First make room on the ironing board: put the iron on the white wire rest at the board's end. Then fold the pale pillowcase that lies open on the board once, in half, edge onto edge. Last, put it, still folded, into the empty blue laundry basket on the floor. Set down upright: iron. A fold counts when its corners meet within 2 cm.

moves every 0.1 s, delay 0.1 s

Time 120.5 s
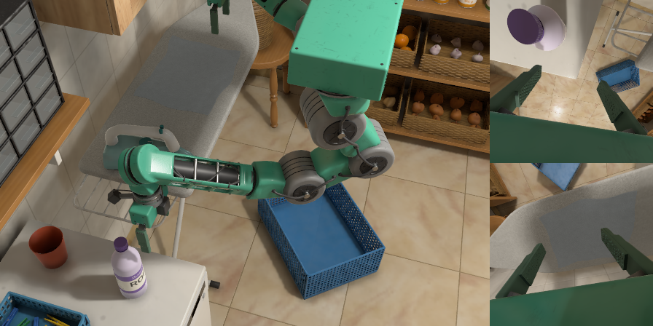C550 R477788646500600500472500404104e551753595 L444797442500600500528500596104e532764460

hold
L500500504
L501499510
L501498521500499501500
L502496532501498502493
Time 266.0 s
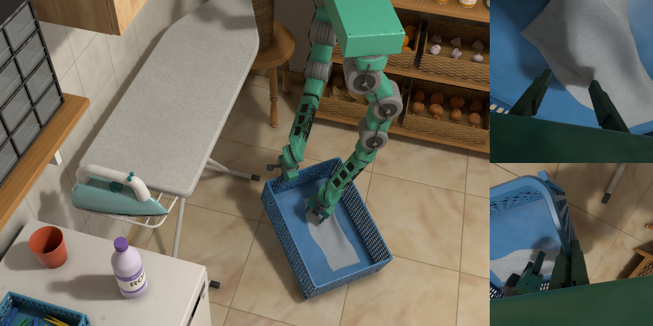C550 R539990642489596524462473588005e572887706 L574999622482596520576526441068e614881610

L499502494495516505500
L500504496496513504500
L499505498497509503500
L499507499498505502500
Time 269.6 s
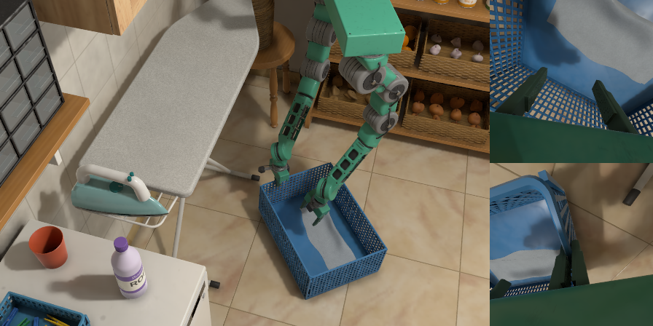C550 R534999653498600504460496592005e568886708 L567999613479596516554525419083e622874624

R498507503e494499495 L499498499
R499505502499500500500e495500496 L499499500
R499503502e497501497
R499501501e497501498
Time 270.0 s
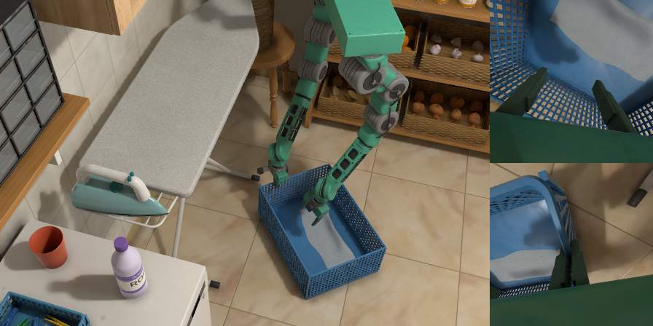C550 R533999654499600500460499592005e566885706 L566999612478596516554525419083e622874625

Re499501499
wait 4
R499500501
hold
hold
L499500500
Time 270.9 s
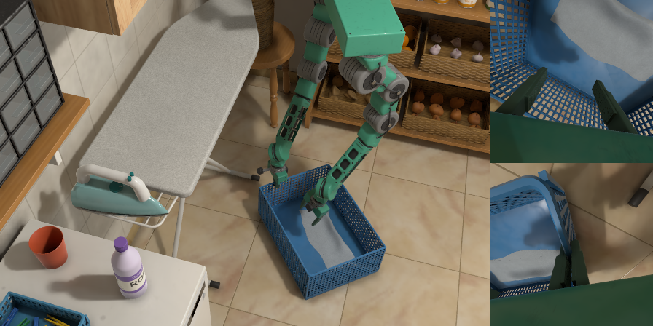C550 R533999655499600500460500592005e565885705 L566999612479596516554525419083e622874625

hold
R499501501500500499540
R499501501500500499540
R499501501500500500540
R500501501500500500540
R500500500500500500538
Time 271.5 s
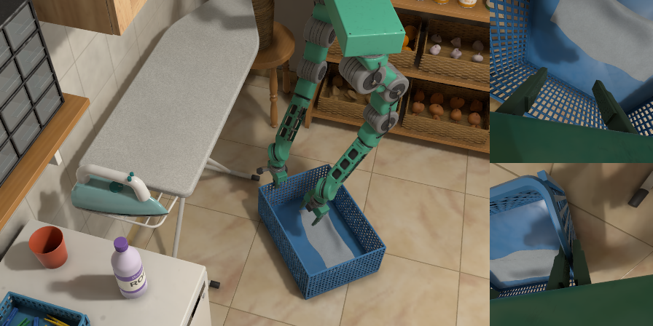C550 R532999655500600500460500592008e565885705 L566999612479596516554525419083e622874625

hold
hold
hold
hold
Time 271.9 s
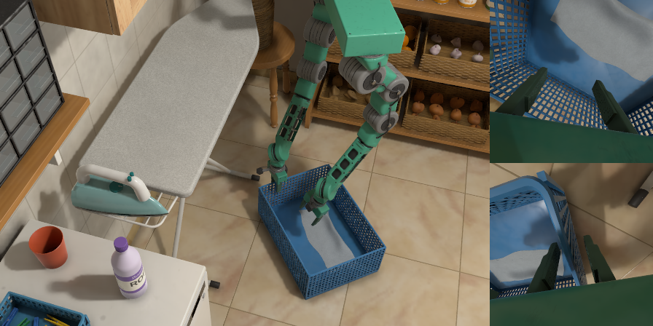C550 R532999655500600500460500592047e565885705 L566999612478596516554525419083e622874625

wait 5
R501500500
hold
hold
hold
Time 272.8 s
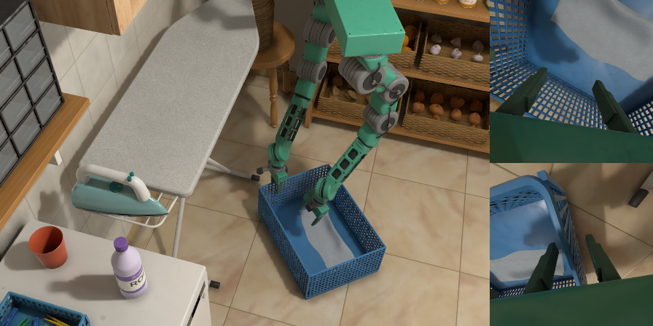C550 R532999655500600500460500592050e565885705 L566999612478596516554525419083e622874625

hold
R500499500 L500499500
R500495500e501498502 L500496500e502497501
R500491500e500492501 L500491500e502492501
R500486500e499486499 L500486500e500486500
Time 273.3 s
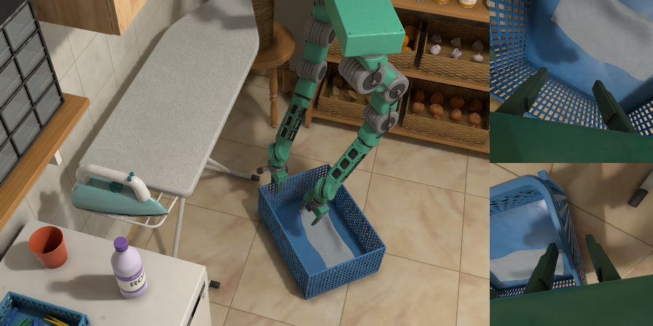C550 R533999655500600500460500592050e566885706 L566999612478596516554525419083e623873625

R500482500e499481499 L500481500e499481499
R499477499e501480502 L500478500e501478500
R500473500e505482507 L500474500e503476501
R501475501e504482506 L500475500e502477501
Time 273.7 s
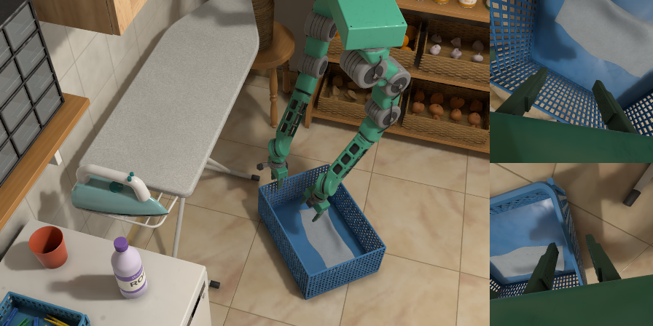C550 R532999655500600500460500592050e566877706 L566999612478596516554525419083e623865625

R501476501e502480503 L500476500e501477501
R500478499e500479500 L501479500e500479500
R499478499e500479500 L500479499e500479500
R500478500e500479500 L499478499e500479500
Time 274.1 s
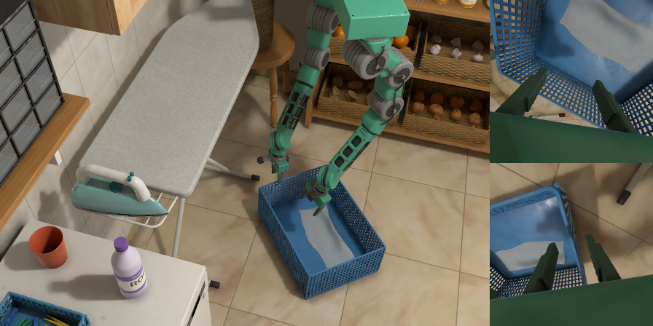C550 R533999655500600500460500592050e567869708 L566997612478596516554525419083e624856625

R500480500e498478498 L500479500e500479499
R500480500e499480499 L501480501e500479499
R500479500e500480500 L500480500e500480500
R500478500e500479501 L500479500e500479500
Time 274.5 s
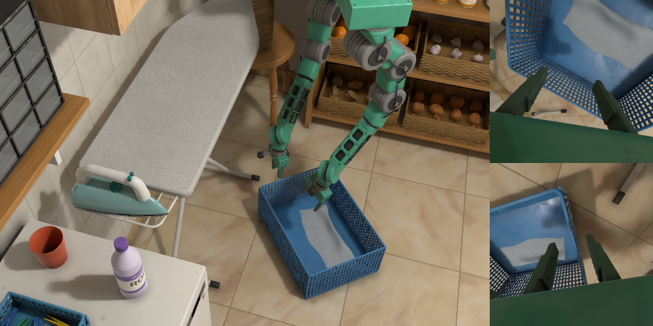C550 R533994655500600500460500592050e567860708 L566988612479596516554525419083e624847625

R500480501e499478498 L500479500e500479499
R500479500e499478499 L500478500e500478499
R500478500e500479500 L500478500e500478500
R500479499e499478499 L500479500e499479500
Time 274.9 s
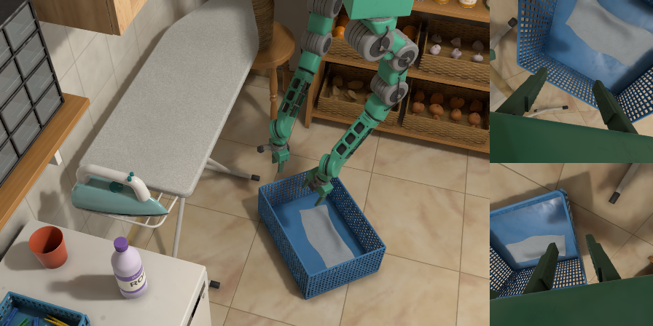C550 R533986655500600500460500592050e567851708 L566980612479596516554525419083e624838625

R500480500e499479498 L500480500e500480500
R500480500e499480500 L500480500e500480500
R500479500e500480500 L500480500e500480499
R500479500e500479500 L500479500e500479499
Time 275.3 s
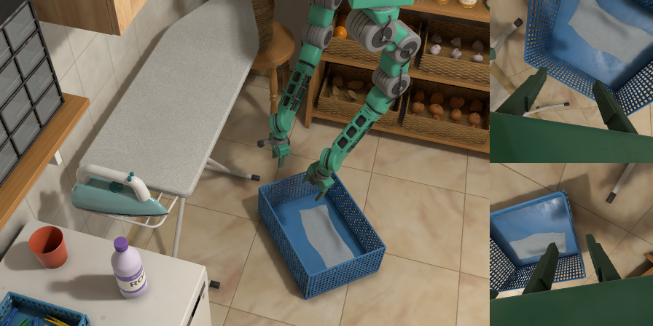C550 R533977655500600500460500592050e567842708 L566971612478596516554525419083e624829625

R500479500e499479499 L500479500e500479500
R500479500e499479499 L500479500e500479500
R500479500e500479500 L500479500e500479500
R500480500e499479499 L500480500e499480499
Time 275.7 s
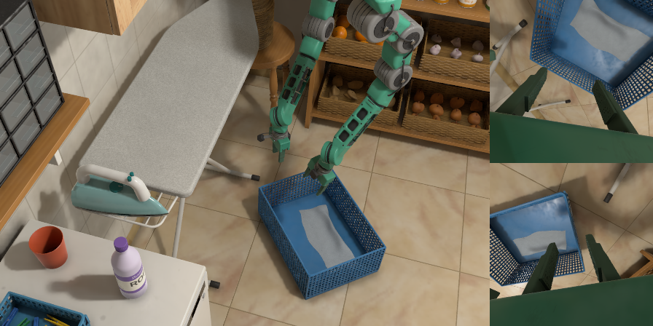C550 R532968655500600500460500592050e567833708 L566962612479596516554525419083e624820625

R500483500e496478494 L500484500e497482499
R500488500e493479491 L500488500e496486498
R500493500e496487494 L499492499e498491499
Re499496498 L500497500
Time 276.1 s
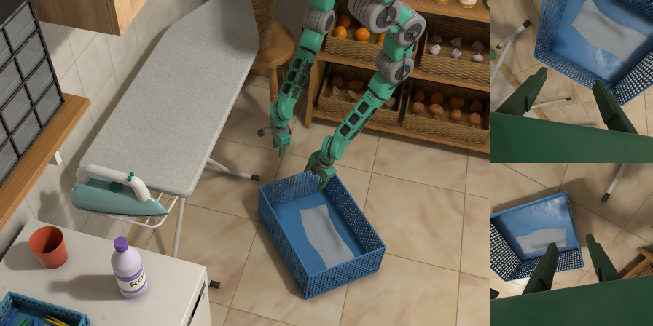C550 R533960655500600500460500592050e566824706 L566954612479596516554525419083e623812625

R501500501
hold
hold
hold
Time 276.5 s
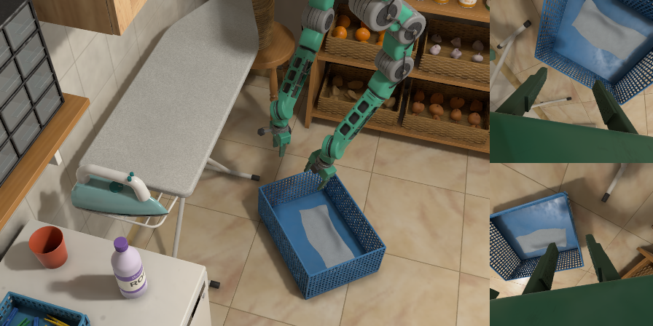C550 R533959655500600500460500592050e565822705 L566953612479596516554525419083e623811625

hold
hold
hold
hold
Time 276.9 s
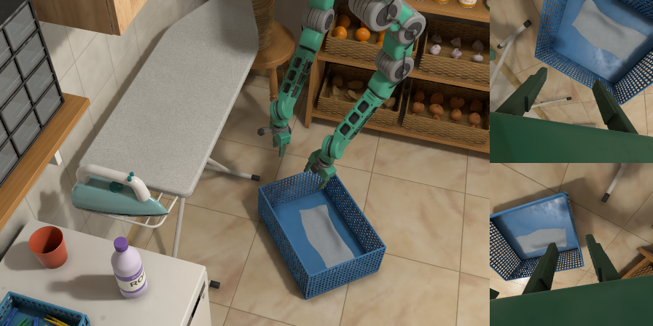C550 R533959655500600500460500592050e565823705 L566953612478596516554525419083e623811625

hold
hold
hold
hold
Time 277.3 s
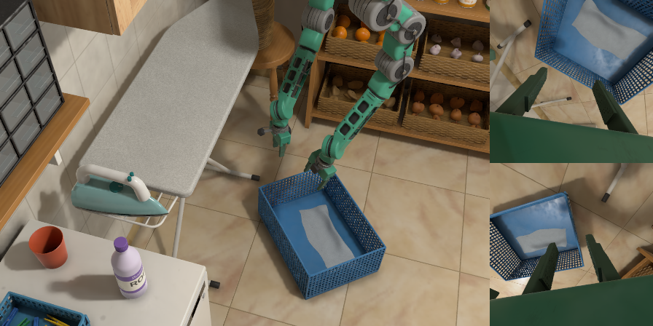C550 R533959655500600500460500592050e565823705 L566953612478596516554525419083e623811625

done
